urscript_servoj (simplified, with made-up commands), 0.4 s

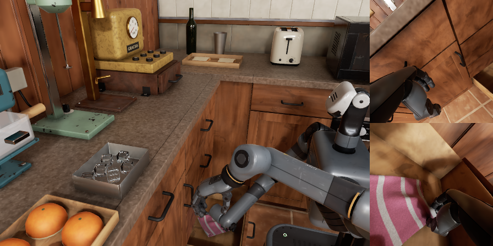R joints 27 17 -64 62 31 -99 162, 426 -187 130, -9 5 -99, -38 -93 -1, 3, tips 17 40 121, 25 60 124, 6 60 124, -13 57 121. L joints 54 131 -28 142 112 -61 44, 427 292 726, -8 0 -100, -100 0 8, 42, tips 17 -17 123, 26 -76 125, 6 -76 125, -15 -76 121. Torso joints 202. Camera 328 883 1301, 27 -85 -44, -96 -30 -1
right: servoj([0.4705, 0.3029, -1.1178, 1.0891, 0.5326, -1.7275, 2.8314])
right: rq_move(247)
right: set_thumb([0.017, 0.040, 0.121])
right: set_index([0.025, 0.060, 0.124])
right: set_middle([0.006, 0.060, 0.124])
right: set_ring([-0.013, 0.057, 0.121])
left: servoj([0.9442, 2.2797, -0.4902, 2.4729, 1.9603, -1.0564, 0.7734])
left: rq_move(143)
left: set_thumb([0.017, -0.017, 0.123])
left: set_index([0.026, -0.076, 0.125])
left: set_middle([0.006, -0.076, 0.125])
left: set_ring([-0.015, -0.076, 0.121])
set_torso([0.202])

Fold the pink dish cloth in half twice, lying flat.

right: servoj([0.4698, 0.2968, -1.1203, 1.0741, 0.5386, -1.7090, 2.8237])
right: rq_move(229)
right: set_thumb([0.017, 0.034, 0.123])
right: set_ring([-0.014, 0.056, 0.121])
left: servoj([0.9406, 2.2734, -0.4857, 2.4700, 1.9571, -1.0613, 0.7761])
left: rq_move(144)
left: set_middle([0.006, -0.076, 0.124])
